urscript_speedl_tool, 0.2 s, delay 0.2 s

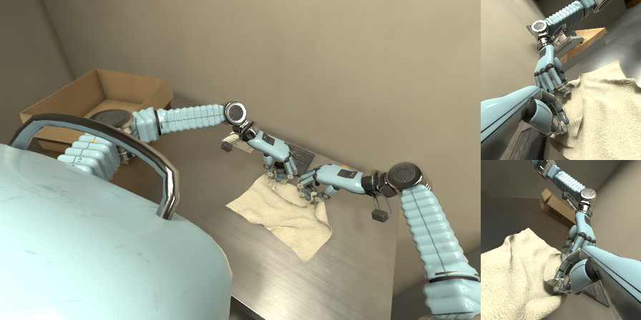R 259 518 418, 0 100 0, -75 0 66, 1, tips 17 82 125, 24 99 127, 7 101 127, -11 98 123, -27 101 106. L 158 518 493, 0 100 0, -97 0 24, 1, tips 17 -81 125, 24 -97 127, 7 -100 126, -11 -96 123, -27 -99 106. Camera 1462, 6 68 73, 100 -9 0

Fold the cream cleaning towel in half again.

speedl(in_tool([0.000, 0.000, 0.000, 0.00, 0.00, 0.00]), a=5) # right
rq_move(196) # right
set_thumb([-0.002, -0.025, 0.002]) # right
set_index([0.000, 0.005, -0.001]) # right
set_middle([0.000, 0.000, 0.000]) # right
set_ring([0.000, 0.005, 0.000]) # right
set_little([-0.001, 0.007, 0.001]) # right
speedl(in_tool([0.000, 0.000, 0.000, 0.00, 0.00, 0.00]), a=5) # left
rq_move(202) # left
set_thumb([0.000, 0.012, 0.002]) # left
set_index([0.002, -0.006, 0.000]) # left
set_middle([0.000, 0.000, 0.000]) # left
set_ring([0.000, -0.007, 0.000]) # left
set_little([0.000, -0.007, 0.001]) # left
